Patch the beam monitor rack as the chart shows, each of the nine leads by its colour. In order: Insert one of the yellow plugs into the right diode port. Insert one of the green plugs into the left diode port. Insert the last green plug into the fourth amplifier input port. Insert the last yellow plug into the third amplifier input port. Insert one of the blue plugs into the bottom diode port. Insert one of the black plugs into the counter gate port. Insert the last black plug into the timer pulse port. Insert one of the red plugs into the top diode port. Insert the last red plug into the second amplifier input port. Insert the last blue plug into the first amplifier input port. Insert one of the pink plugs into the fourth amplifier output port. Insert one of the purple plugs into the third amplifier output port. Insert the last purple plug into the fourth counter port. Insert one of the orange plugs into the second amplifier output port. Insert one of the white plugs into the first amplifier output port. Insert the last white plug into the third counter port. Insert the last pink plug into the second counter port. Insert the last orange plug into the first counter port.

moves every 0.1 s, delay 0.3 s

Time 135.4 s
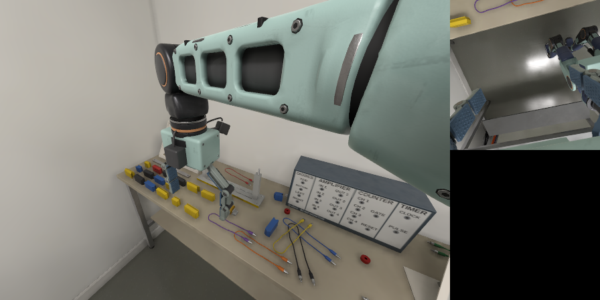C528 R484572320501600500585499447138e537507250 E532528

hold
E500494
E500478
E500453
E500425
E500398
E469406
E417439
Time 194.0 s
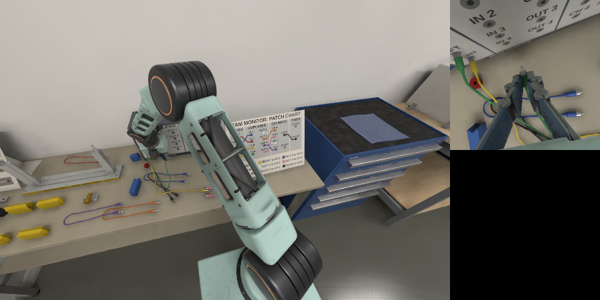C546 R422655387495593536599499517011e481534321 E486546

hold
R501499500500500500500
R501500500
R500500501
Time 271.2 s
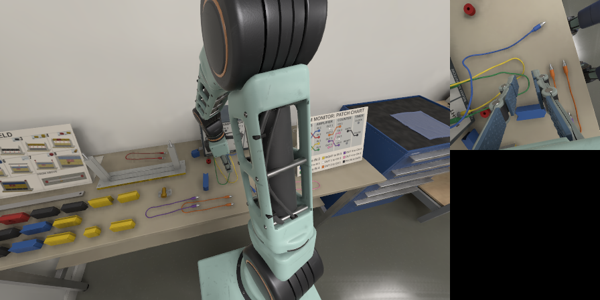C546 R503637361526596504516500401028e508508299 E486546

B507539500
B507538500
B506538500
B505538500
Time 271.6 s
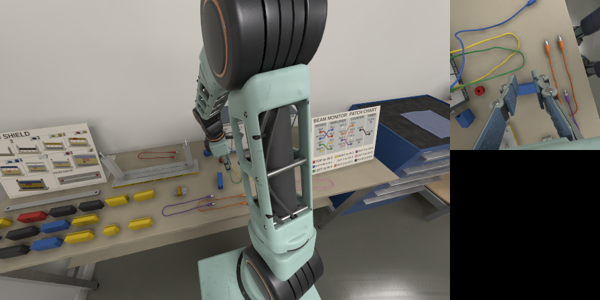C546 R503637361526596504516500401028e508507299 E486546

B505536500
B506535500
B506534500
B505533500
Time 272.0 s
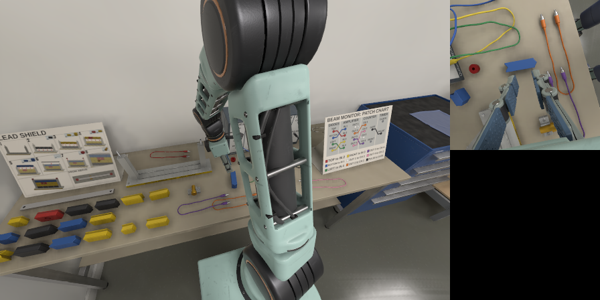C546 R503637361526596504516500401028e508507299 E486546

B505531500
B505530500
B505529500
B504528499
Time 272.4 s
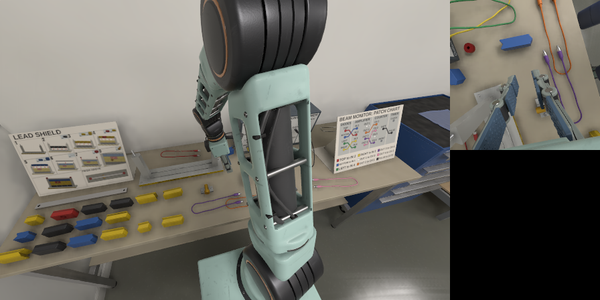C546 R503637361526596504516500401028e508507299 E486546

B504526499
B504524500
B503522500
B503521500
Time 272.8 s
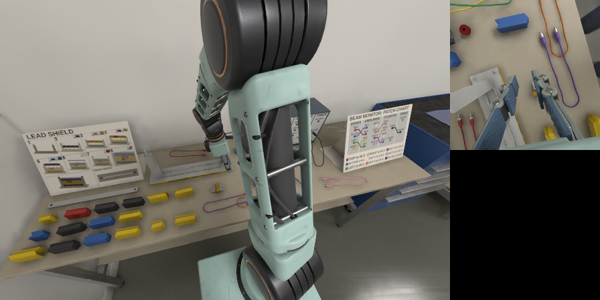C546 R503637361526596504516500401028e508508299 E486546

B503518500
B503516500
B502514500
B502513500
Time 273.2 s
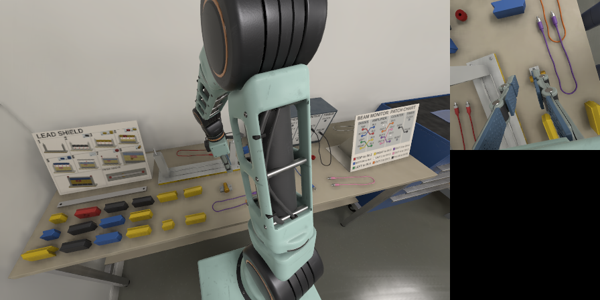C546 R503637361526596504516500401028e507508299 E486546

B502511500
B501508500
B501506500
B501504500
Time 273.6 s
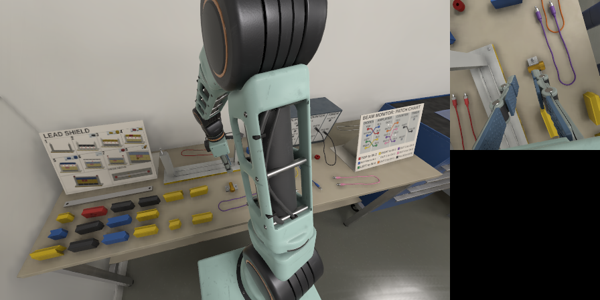C546 R503637361526596504516500401028e507508299 E486546

hold
hold
hold
hold
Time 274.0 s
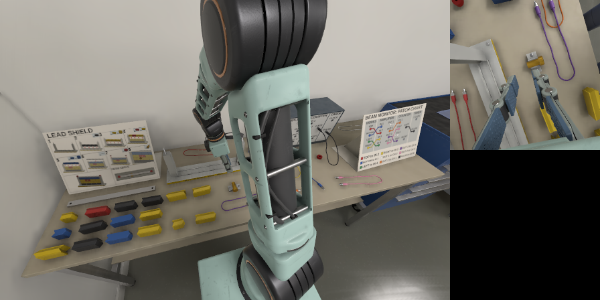C546 R503637361526596504516500401028e508508299 E486546

R497501511
R493503524
R488505541
R485506553
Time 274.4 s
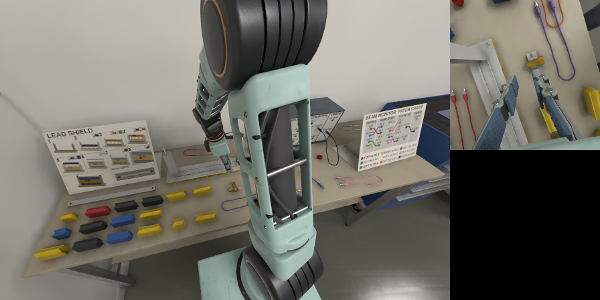C546 R503637361526596504516500401028e507508300 E486546

R483506558
R483507561
R483507561
R482508562501499501500
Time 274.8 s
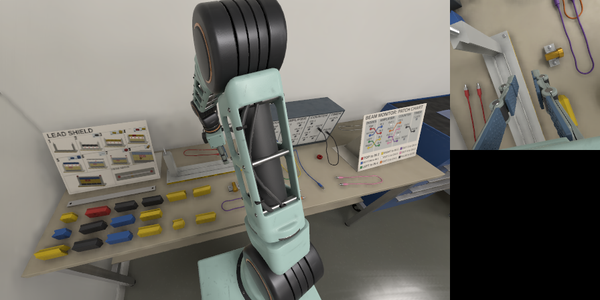C546 R498639376526596504516499401028e503514310 E486546

R483509560
R484511555
R489516539
R494519521
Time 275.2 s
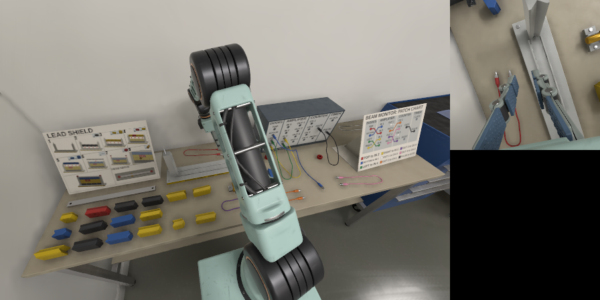C546 R491642403526596503516499401028e497531328 E486546

R498512508
R499504503
hold
hold
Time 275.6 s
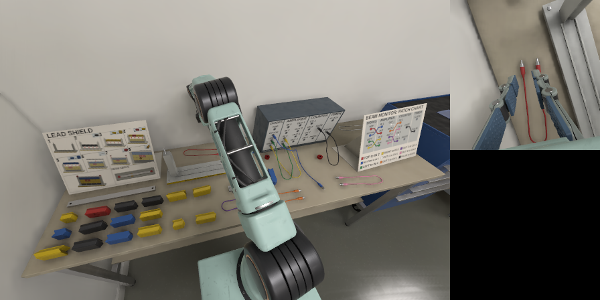C546 R486649419526597503516499401028e494549340 E486546

R502507501501498497500
R504517501501497494500
R504531501501496492500
R504539502502496493500
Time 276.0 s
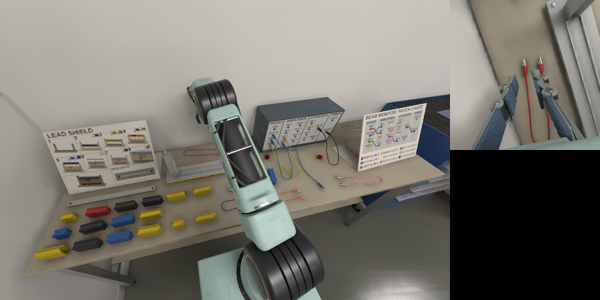C546 R485650421526596504516500401028e494550340 E486546

R504537502502498495500e494521506
R504529501501499498500e498517507
R503519501
R501511500
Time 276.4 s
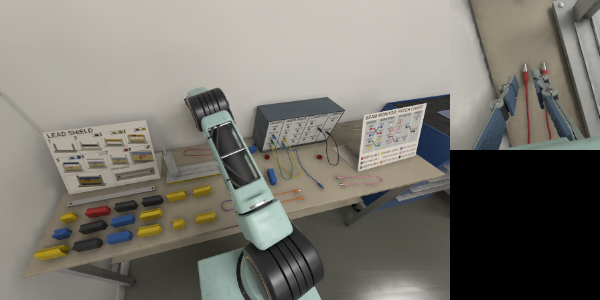C546 R487662421535594507521500402028e489556341 E486546

R500505500
hold
hold
R500502500500500500490
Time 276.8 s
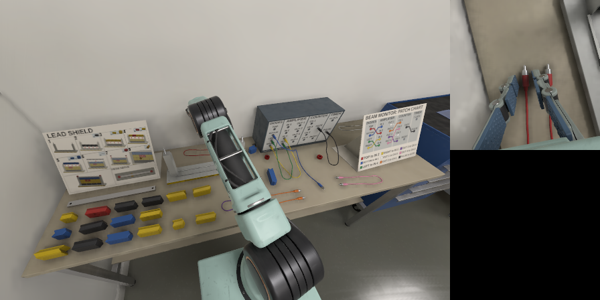C546 R488671421536593508522500402028e489562343 E486546

R500502500500500500490
R500502500500500500490
R500502501500500500477
R500501501
hold
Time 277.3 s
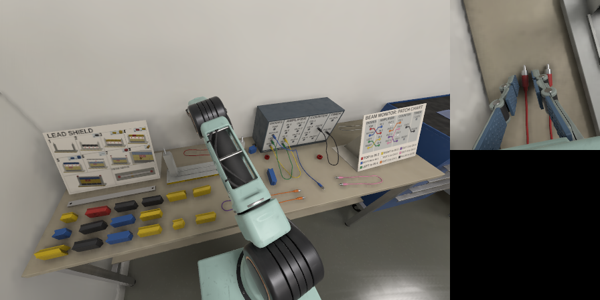C546 R488671421536593508522500402018e489562344 E486546

hold
hold
hold
hold
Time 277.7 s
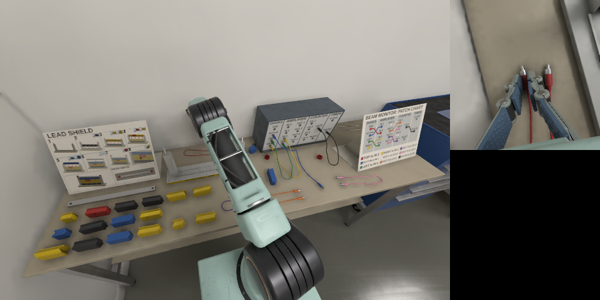C546 R488671421536593508522500402011e489562344 E486546

R500492500
R500482500
R500468500
R501457499500499499500
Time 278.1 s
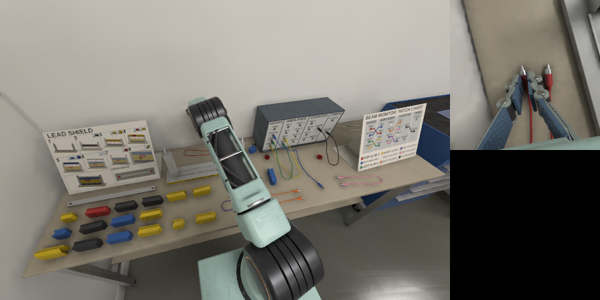C546 R488671421536593508522500402010e489562343 E486546

R501445497501496499500
R501436496501493498500
R502432495502489496500
R502434497502484494500
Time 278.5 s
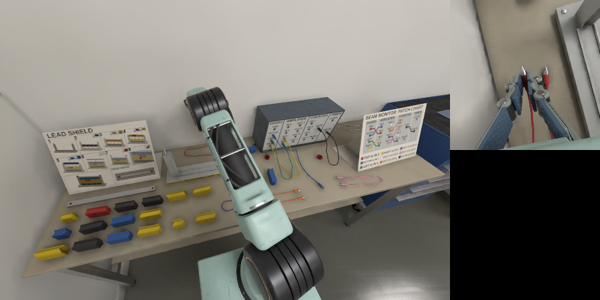C546 R488656421537593509524501403010e490555340 E486546

R501433500502482493500
R501431503502482492500
R501433504503482492500e511473477
R501432505504480493500
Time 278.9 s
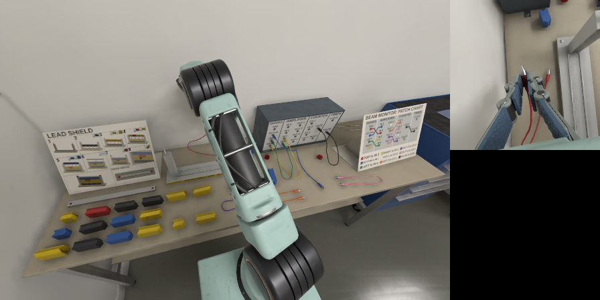C546 R489627420539590521543502410010e492536330 E486546

R503432504505480493500
R502433504505480494500
R501433504505481495500
R502432503505482496500
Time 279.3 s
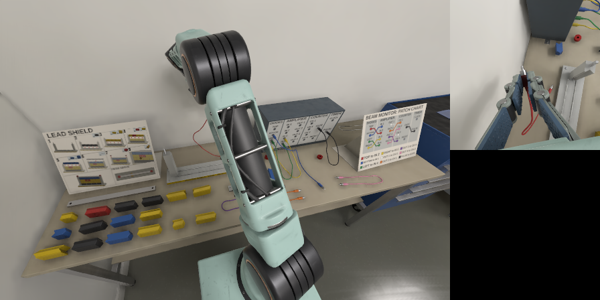C546 R489593422539583539570501428010e498520316 E486546

R503432499503486498500
R503435495501489499500
R502447490498492501500
R504461486495494502500
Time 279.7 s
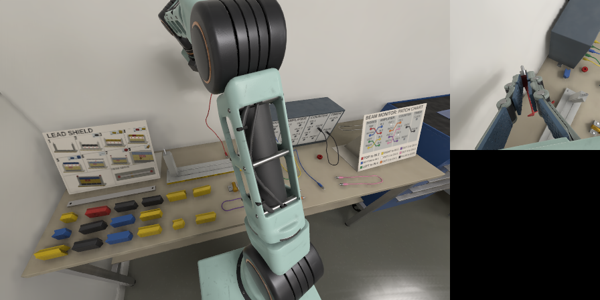C546 R490567423533578553585500447010e503513307 E486546

R505477482493494503500
R507491479491493504500
R511499477490492504500
R514502476489491505500
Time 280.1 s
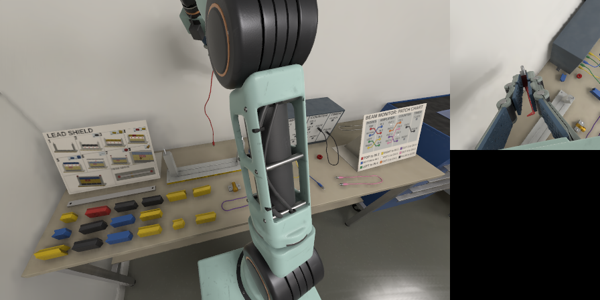C546 R492546418525581552590500457010e508509303 E486546

R517505475488490504500
R521506475487490504500
R525509474486489503500
R528510474486488503500
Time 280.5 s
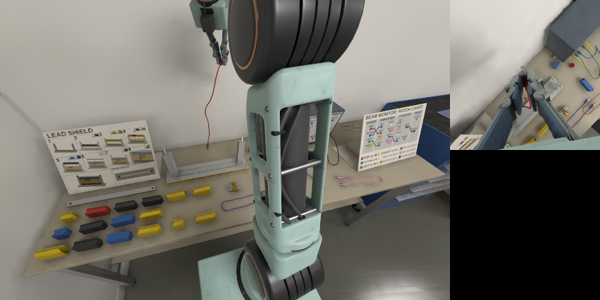C546 R497546408513590542595500469010e514506299 E486546

R529511474486489502500
R529512476487489501500
R528513481488490501500
R528513484490492500500
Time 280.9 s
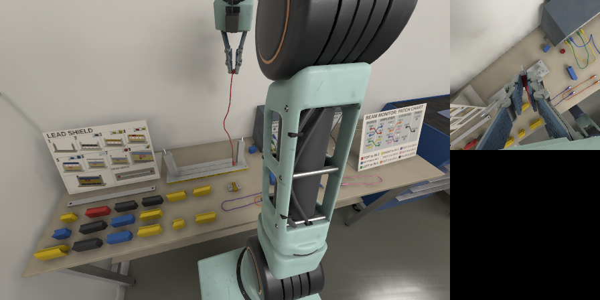C546 R510550396502597522599500488011e522504296 E486546

R528513488492493500500
R527514491494494500500
R525524495495495499500
R524536500495496499500
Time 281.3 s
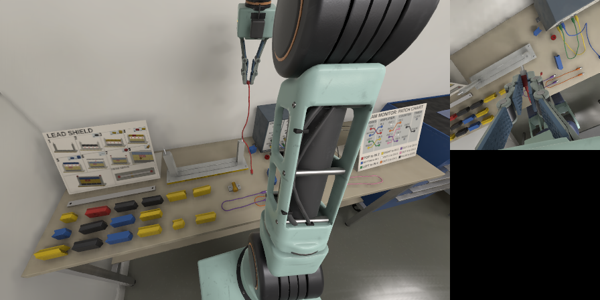C546 R522556388499600508600500501010e525505296 E486546

R526547509495496500500
R530554518496496500500
R536558518502496500500
R538558513508496500500
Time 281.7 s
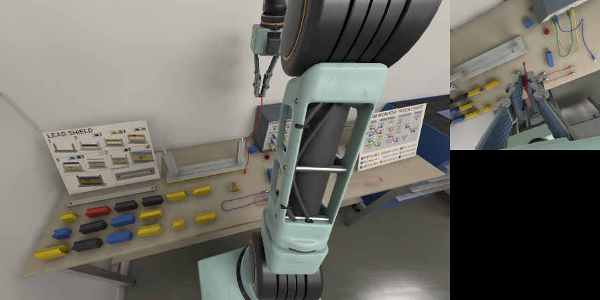C546 R532567388500600501600500507010e527505298 E486546

R539555506513496501500
R538553504515496501500
R538555504516496501500
R536553505517496501500
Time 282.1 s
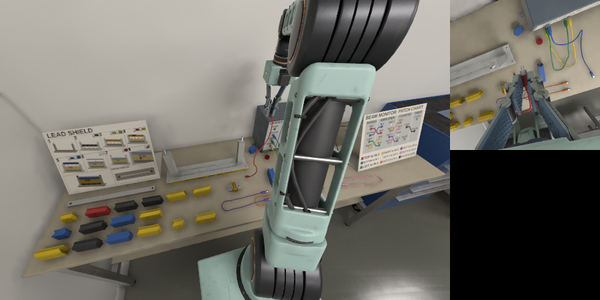C546 R547593394498600504599501514010e531508306 E486546

R532551509516496501500
R527546515513497501500
R515533521508498501500
R503516522
